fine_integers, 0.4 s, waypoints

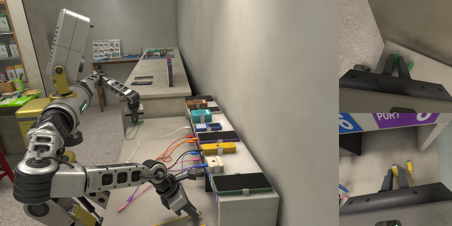R 492 -387 30, 54 7 -84, 13 -99 0, 15. L 278 438 17, -6 49 -87, 99 12 0, 15. Base. Camera 393 -988 610, 7 93 -37, 99 -10 -6
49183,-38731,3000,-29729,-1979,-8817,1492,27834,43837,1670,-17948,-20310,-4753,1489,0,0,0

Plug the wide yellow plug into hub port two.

42042,-39777,17038,-29251,-2664,-9284,0,27843,43833,1697,-17952,-20315,-4753,0,-2,-4,-2
